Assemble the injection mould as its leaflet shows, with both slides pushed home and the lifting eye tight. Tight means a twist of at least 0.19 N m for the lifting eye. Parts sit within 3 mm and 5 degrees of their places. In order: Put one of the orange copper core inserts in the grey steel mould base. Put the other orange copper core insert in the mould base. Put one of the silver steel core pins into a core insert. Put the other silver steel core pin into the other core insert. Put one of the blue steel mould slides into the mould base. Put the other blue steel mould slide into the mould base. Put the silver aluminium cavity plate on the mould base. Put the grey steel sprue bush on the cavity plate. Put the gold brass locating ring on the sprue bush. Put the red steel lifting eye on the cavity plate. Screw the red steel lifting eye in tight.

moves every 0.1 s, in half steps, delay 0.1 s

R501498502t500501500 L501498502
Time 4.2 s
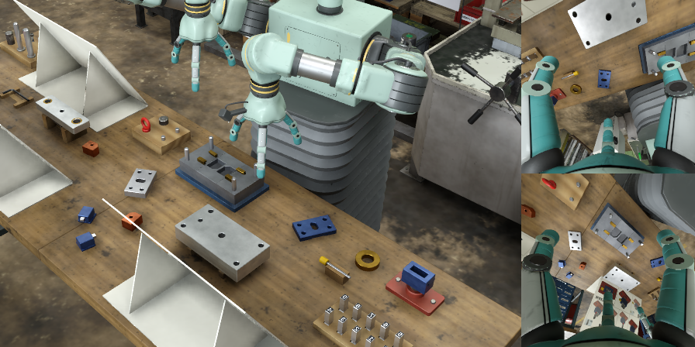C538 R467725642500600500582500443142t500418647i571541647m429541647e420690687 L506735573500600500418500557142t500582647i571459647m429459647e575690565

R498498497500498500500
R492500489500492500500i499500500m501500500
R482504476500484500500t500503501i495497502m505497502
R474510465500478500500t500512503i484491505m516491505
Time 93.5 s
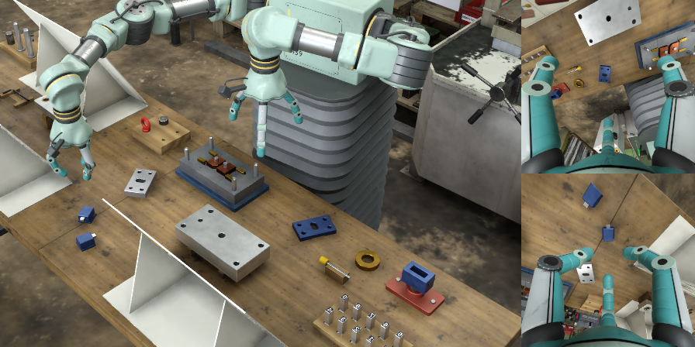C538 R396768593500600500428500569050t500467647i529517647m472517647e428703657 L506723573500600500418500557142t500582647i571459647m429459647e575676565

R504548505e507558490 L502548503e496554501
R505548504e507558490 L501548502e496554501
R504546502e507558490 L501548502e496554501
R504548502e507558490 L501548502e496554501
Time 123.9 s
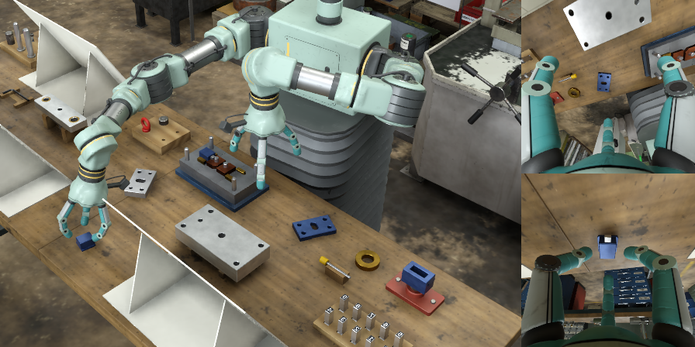C538 R400792569477596484511487401054t500465647i530518647m470518647e436736646 L506743573500600500418500557142t500582647i571459647m429459647e575697565

hold
hold
R504500505
R504502505
R501506504500502500500
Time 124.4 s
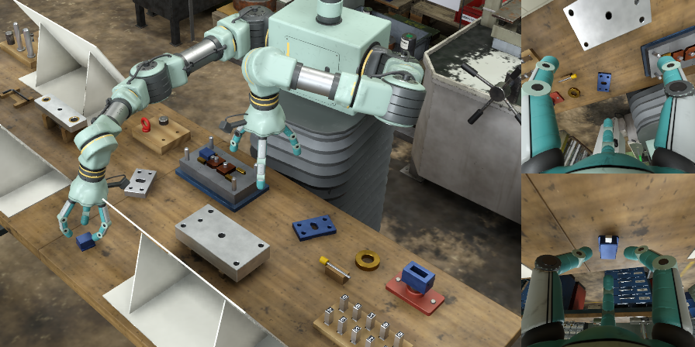C538 R400792569477596484511487401054t500465646i530518647m470518647e436737646 L506743573500600500418500557142t500582647i571459647m429459647e575697565

R501508504
R500514503499502498500
R498518501
R497520500
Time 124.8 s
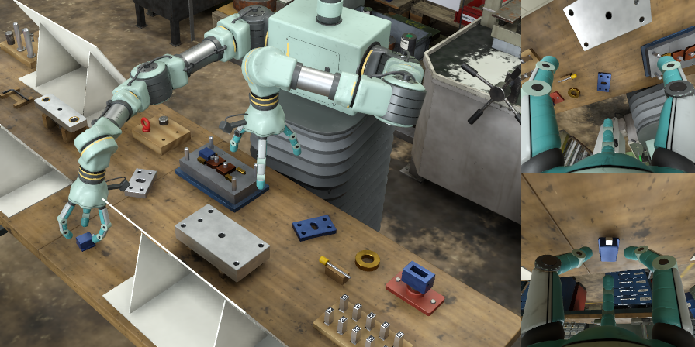C538 R399795569477596485510487401054t500465647i530518647m470518647e437738645 L506743573500600500418500557142t500582647i571459647m429459647e575697565

R498518501500502500500
R501516502
R501514504
R502510503
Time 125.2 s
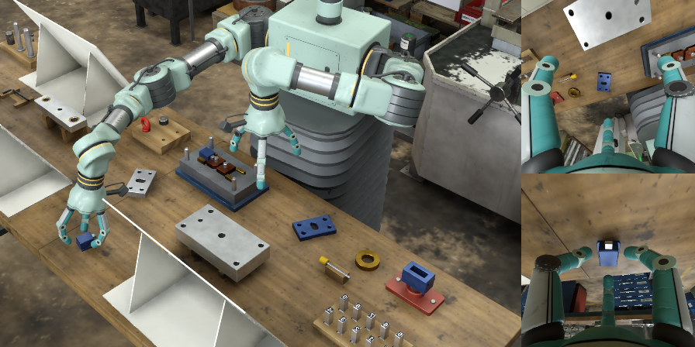C538 R398798569477596485509487401054t500465646i530518647m470518647e439740643 L506743573500600500418500557142t500582647i571459647m429459647e575697565

R501506504
R504502505
hold
hold
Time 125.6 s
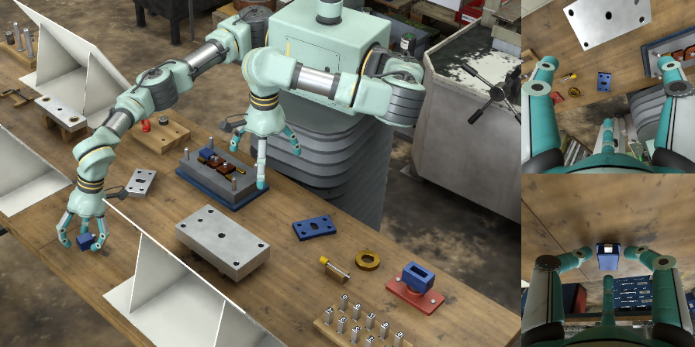C538 R398800568478596485509487401054t500465647i530518647m470518647e440740643 L506743573500600500418500557142t500582647i571459647m429459647e575697565

hold
hold
R504496505
Rt500504500i496497500m504497500
Rt500512500i489493500m511493500
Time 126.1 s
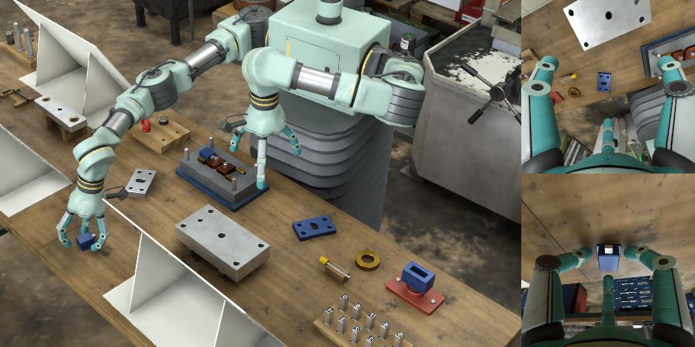C538 R398800568477596485509487401054t500465647i530518647m470518647e440740642 L506743573500600500418500557142t500582647i571459647m429459647e575697565

Rt500512500i489493500m511493500
Rt500512500i489494499m511494499
Rt500503499i495497498m505497498
Rt500506497i490494495m508496496
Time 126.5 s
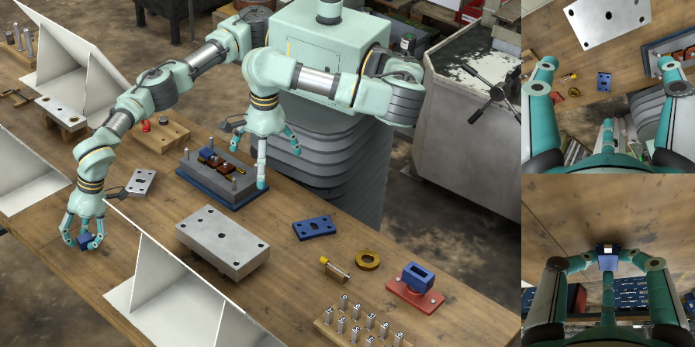C538 R398800568477596485509487401029t500477647i521513648m482510647e440740642 L506743573500600500418500557142t500582647i571459647m429459647e575697565

Rt500509495i486490492m511494494
hold
Rt500508497i489491494m506496497
Rt500506498i491491495m503498498
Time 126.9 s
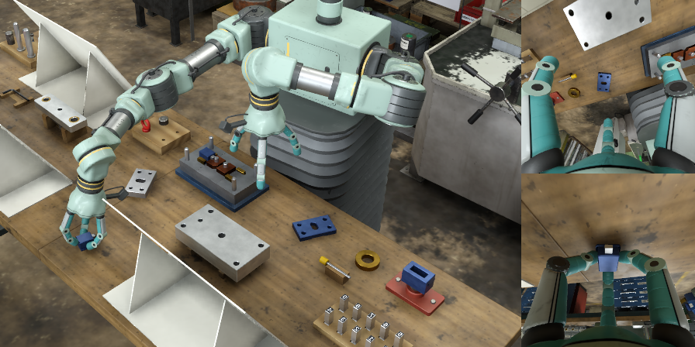C538 R398800568477596485509486401026t500478646i520513647m485509645e440740642 L506743573500600500418500557142t500582647i571459647m429459647e575697565

hold
Rm504498498
Ri492491495
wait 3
Ri492490495m504499499
